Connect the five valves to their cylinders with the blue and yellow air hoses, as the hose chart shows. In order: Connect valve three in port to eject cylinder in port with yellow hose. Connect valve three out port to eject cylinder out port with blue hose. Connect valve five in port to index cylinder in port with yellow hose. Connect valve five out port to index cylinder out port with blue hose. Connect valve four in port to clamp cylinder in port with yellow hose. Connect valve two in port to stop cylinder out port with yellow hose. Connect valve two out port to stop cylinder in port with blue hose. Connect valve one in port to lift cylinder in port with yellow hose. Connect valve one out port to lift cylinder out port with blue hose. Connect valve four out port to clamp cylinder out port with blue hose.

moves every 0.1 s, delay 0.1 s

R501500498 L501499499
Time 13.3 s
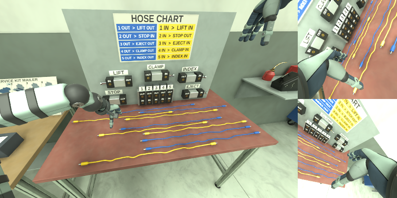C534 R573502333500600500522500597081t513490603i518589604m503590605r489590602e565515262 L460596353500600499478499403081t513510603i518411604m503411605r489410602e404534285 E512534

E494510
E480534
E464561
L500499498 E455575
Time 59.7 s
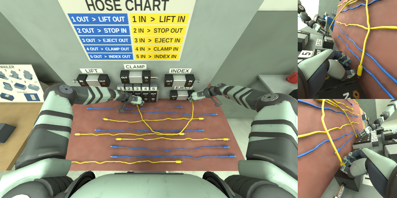C555 R582657365498593536400500494006t514531603i522550606m506549605r491536547e602569294 L482667362501594535400500502018t513476604i520446605m506445605r492466555e424572309 E500554

Li500505500
Lt500496501i500506500m500504501
Lt500496500i500506499m500504500
Lt500495500i500506500m500505500
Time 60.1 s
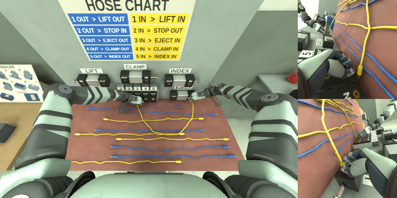C555 R582657365498593536400500494006t514531603i522550606m506549605r491536547e602569294 L482667362501593535400500501009t513472605i520452606m506449605r492466555e424572308 E500554

Lt500494500i500505500m500505500
Li500504500m500505500
Lt500495500m500505500
Lt500494498i499504499m500503499
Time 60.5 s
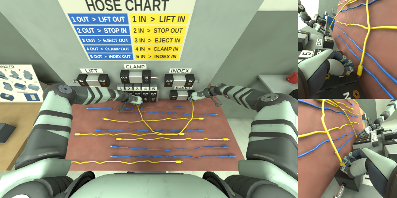C555 R582657365498593536400500494006t514531603i522550606m506549605r491536547e602569294 L482667362501594535400500501000t513467605i520457606m506455605r492466555e424572308 E500554

L499498499t502482493i497509497m499508496r500500498
L499498500t502480491i497510496m499509495
L499498501500501500500t501488495i498506497m499505497r500500497
L498498502500502500500t500498499i500502499m499500500
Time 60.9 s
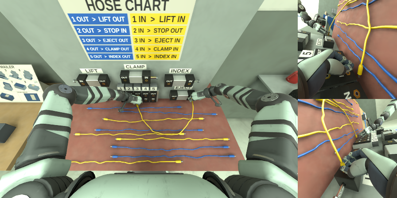C555 R582657365498593536400500494006t514531603i522550606m506549605r491536547e602569294 L482667363501594535400500502000t513462604i520458605m506458604r492466553e424572309 E500554

L498498502500502500500r500500498
L499499500t501498499r500500498
L499499499r500499498
Lr500499499
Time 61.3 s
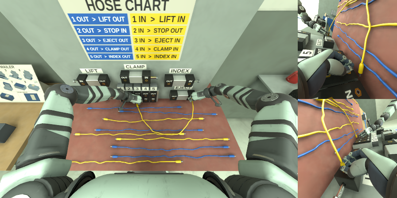C555 R582657365498593536400500494006t514531603i522550606m506549605r491536547e602569294 L482667364501594535400500504000t513464604i520458605m505457605r492466550e425572309 E500554

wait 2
Lt501501500i500498500m500498500r500500502
Lt500508501i500492501m501492501r500501504
L499499498t500512501i501489501m501489501r500501504
Li500489500m501490500r500501503
Lr500500502
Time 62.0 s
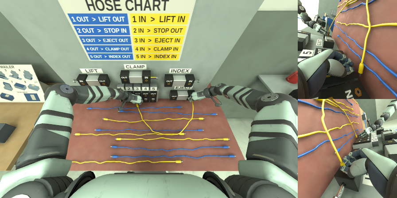C555 R582657365498593536400500494006t514531603i522550606m506549605r491536547e602569294 L481667364501594535400500504007t513470605i520451606m505450605r492466554e425572309 E500554

Lt500503500m500498500
hold
hold
L499499497
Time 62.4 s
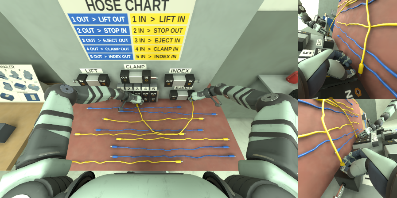C555 R582657365498593536400500494006t514531603i522550606m506549605r491536547e602569294 L481667364501594535400500504019t513476605i520444606m506445605r492466555e425572309 E500554

L500499496
L500500496501499500500
L500500495501498500500
hold
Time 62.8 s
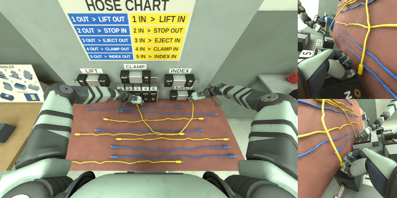C555 R582657365498593536400500494006t514531603i522550606m506549605r491536547e602569294 L482667363501593536400500502019t513476605i520444606m506445605r492466555e424572309 E500554

L499499497
hold
hold
hold
L500499499499499500500t500495500i500504500m500504500
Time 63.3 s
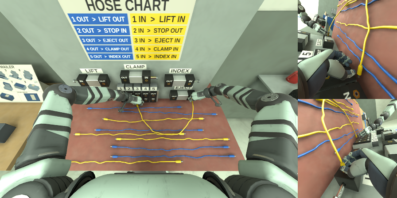C555 R582657365498593536400500494006t514531603i522550606m506549605r491536547e602569294 L482667362501593536400500502019t513476605i520444606m506445605r492466555e424572308 E500554

Lt500493500i500506500m500505500
L500499499i500506500m500506500
Lt500494500i500506500m500506500
Lt500494500i500506500m500506500
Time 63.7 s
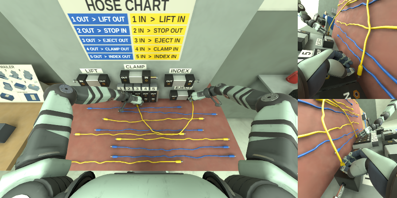C555 R582657365498593536400500494006t514531603i522550606m506549605r491536547e602569294 L482667363500594535400500501007t513470605i520450606m506451606r492466555e424572309 E500554

Lt500494500i500507500m500506500
Lt500495499i499504499m500503499
Lt502483493i497510496m499509496r500500498
Lt502479491i497512495m499511495
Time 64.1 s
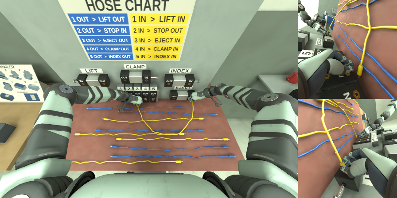C555 R582657365498593536400500494006t514531603i522550606m506549605r491536547e602569294 L482667363500594535400500501000t513464605i520457606m506456605r492466555e424572309 E500554

Lt502483493i498508497m499509496r500500497
L499498499500501500500t501492497i499502499m499503498
L499497501t500500499i500497501m498499501r500500498
L499498502500502500500t501499499m499500500r500499498
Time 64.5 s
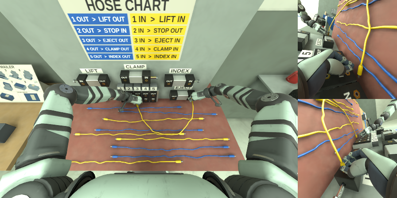C555 R582657365498593536400500494006t514531603i522550606m506549605r491536547e602569294 L482667363500594535400500502000t512464604i520460605m506458605r492466552e424572309 E500554

L499499502500502500500t501497499i501499500r500499500
Lt501495499i500501500m500502499
L499499499500501500500
hold
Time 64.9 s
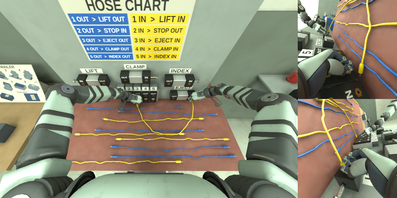C555 R582657365498593536400500494006t514531603i522550606m506549605r491536547e602569294 L482667364501594535400500504000t512464604i520459605m505458605r492465552e425572309 E500554

Lt501497499i500501500
Lr500501500
L499498498t500497499r500501501
hold
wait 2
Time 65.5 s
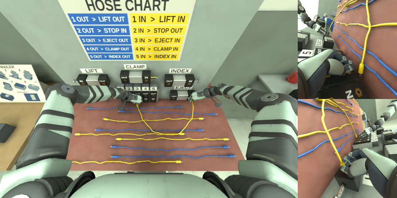C555 R582657365498593536400500494006t514531603i522550606m506549605r491536547e602569294 L482667364501594534400500504000t513464604i521458605m505458605r492466553e425572309 E500554

hold
hold
hold
hold
Li499501499
hold
hold
hold
hold
hold
hold
hold
hold
hold
Lt500497499
hold
Li501499500
hold
hold
hold
hold
Lr500500501
hold
hold
Li500499500
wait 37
Lr500500499
hold
hold
hold
hold
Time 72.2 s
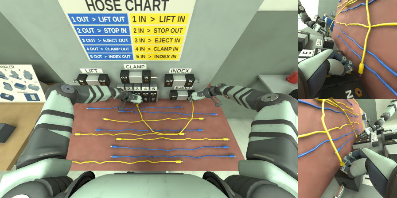C555 R582657365498593536400500494006t514531603i522550606m506549605r491536547e602569294 L482667364501594534400500504000t512464604i520459605m505458605r492466553e425572309 E500554

hold
hold
hold
Li499500500
hold
hold
Li500501499m500502499
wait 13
Lt500497498i500499500
L499500498500499500500t500499499i501496501m500499500
L498500497498498500500t500507500i502491502m500493501r500500501
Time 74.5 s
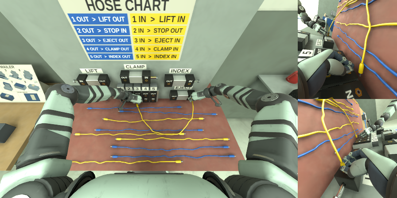C555 R582657365498593536400500494006t514531603i522550606m506549605r491536547e602569294 L482667364501594534400500504000t512465604i520460605m505458605r492466553e425572309 E500554

L497500497496498499500t500514500i502485501m500486500r500500502
L497500497496498499500t500514500i501487500m500486500r500500503
L497502496496497499500i500491499r500500502
L496501496495497499500i499493499
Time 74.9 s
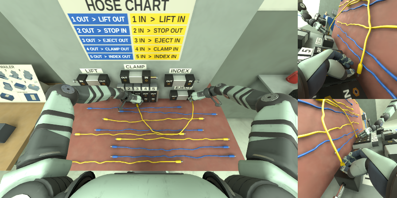C555 R582657365498593536400500494006t514531603i522550605m506549605r491536547e602569294 L481667364501595530400500501016t512476604i521449606m505446605r492466555e425572309 E500554

L496501497495498499500
L497500497496498499500t501500500
L498500497498498500500
L498500498499499500500t501499500
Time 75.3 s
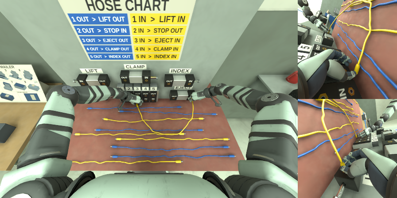C555 R582657364498593536400500494006t514531603i522550605m506549605r491536547e602569294 L480668362501597523400502497025t512480604i520442605m505442605r492466556e425573309 E500554

hold
hold
L500499498500500500500
hold
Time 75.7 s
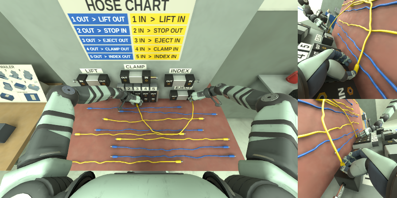C555 R582657365498593536400500494006t514531603i522550605m506549605r491536547e602569294 L480668362501598522400502496024t513479604i520442605m505442605r492466556e425574309 E500554

hold
hold
L499507499500500499500m500501499
L498516500500500497500t500495500i499502500m500503499r500500499
L499517499t500500501i500501500m500501500r499500500
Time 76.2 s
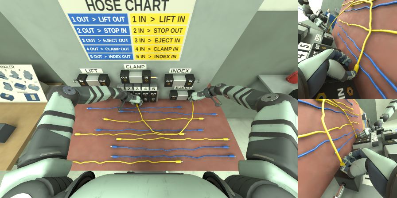C555 R582657365498593536400500494006t514531603i522550606m506549605r491536547e602569294 L480670363501598522400502496024t513479604i520442605m505442605r492466556e426575309 E500554

L499513498t500497500i500502500m500502500r500500499
L499507498t500501500i501500500m500499500r500500501
Lm500499500
hold
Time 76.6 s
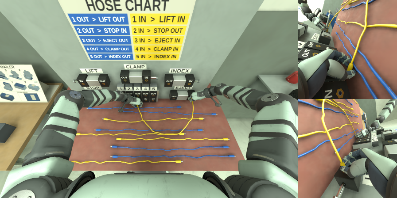C554 R582657365498593536400500494006t514531603i522550605m506549605r491536547e602569294 L480675363503597522400504496021t513477604i520444605m505444605r492466555e427580309 E500554

hold
Li500500501r500500499
L498503498t500501500
L498505498
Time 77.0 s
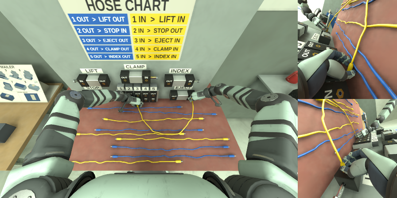C554 R582657365498593536400500494006t514531603i522550605m506549605r491536547e602569294 L480675363504597522400504496021t513478604i520444605m505443605r492466556e427581309 E500554

L498506498i500498500
hold
L497506498t500500501
Lt500501501
Lt500497500i500501500m500501500
Lt501492498i499504499m500504499r500500498
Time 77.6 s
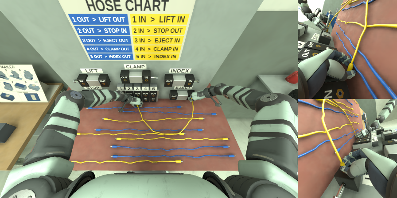C554 R582657365498593536400500494006t514531603i522550605m506549605r491536547e601569295 L480675364503597522400504496021t513477604i520444605m505443605r492466555e427581309 E500554

L498507498t501487496i499507498m500507498
Lt502486496i499508499m500506498r500500498
Lr500500498
L495506498m500504499r500500498
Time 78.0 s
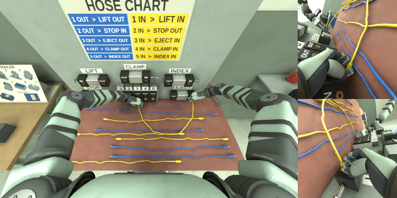C554 R582657365498593536400500494006t514531603i522550605m506549605r491536547e601569295 L480676364504597522400505497009t513470602i519447604m505448604r492466553e427581309 E500554

Lt501492498i499506499r500500498
L495506498t501491497m500505498r500500498
L495502497i499507498r500500498
L495497496r500500498
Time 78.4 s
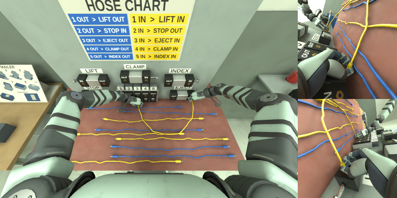C554 R582657365498593536400500494006t514531603i522550605m506549605r491536547e601569295 L480675363504598522400505497009t513469603i519447605m505448604r492466550e427581309 E500554

L497490494i500507498r500499498e493494499
L499485493t501494498i500505499m499503499r500499498e490490497
L499488495t500495499i500504499e496492499
Lm500503500r500499499
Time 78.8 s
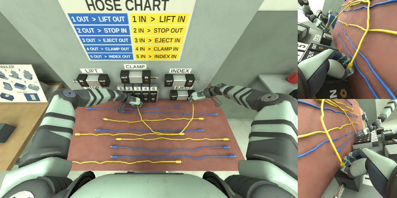C554 R582657365498593536400500494006t514531603i522550605m506549605r491536547e602569294 L479671361503598522400504496009t513470603i520448605m505449604r492465548e424577308 E500554

hold
Lt501493498i499505499m500503499r500499499
L500498496t501490497i499506499m500505498
L500495489t501488496i499507498m500506498
